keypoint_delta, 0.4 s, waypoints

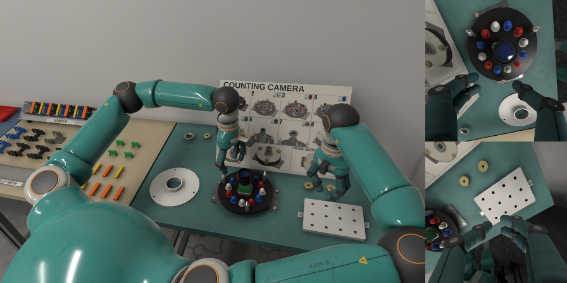R 239 653 530, 0 100 0, 71 0 -71, 13, tips 0 -15 146, 12 15 146, -12 15 147. L -5 674 677, 0 100 1, -59 1 -81, 56, tips 0 37 145, 12 -38 147, -12 -35 147. Base. Camera 789, -6 65 76, 100 9 0

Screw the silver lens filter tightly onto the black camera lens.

R500500500497500503503500497t500500500i500500500m500500500 L441502574551499476445500521t500504500i500497500m500495500 B500500500
